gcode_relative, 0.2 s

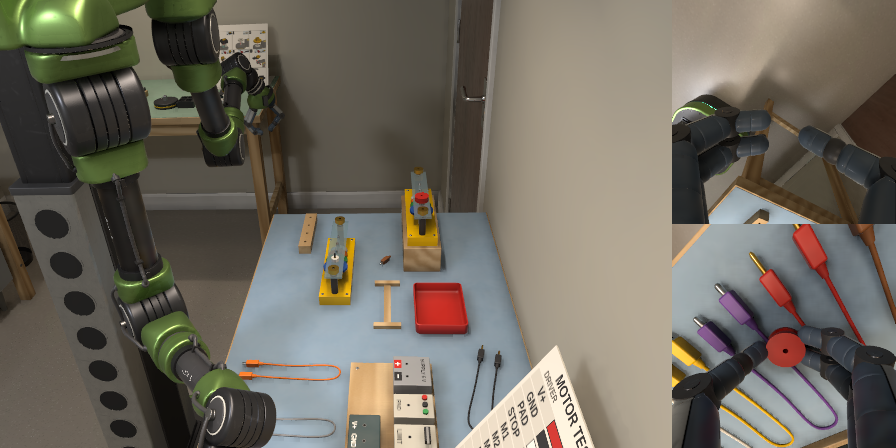R 264 -545 17, 0 0 -100, 52 85 0, 25, tips 0 -22 145, 12 21 146, -12 21 146. L 100 759 142, 0 0 -100, 85 53 0, 22, tips 0 20 130, 12 -19 130, -12 -19 131. Base. Camera 499 -1005 851, -9 85 -51, 100 7 -5

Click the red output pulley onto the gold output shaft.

T1 G91 G1 X-0.4 Y0.1 Z5.6 A0.0 B0.0 C0.0 S10.6
T2 G91 G1 X0.0 Y0.0 Z0.0 A0.0 B0.0 C0.0 S22.2
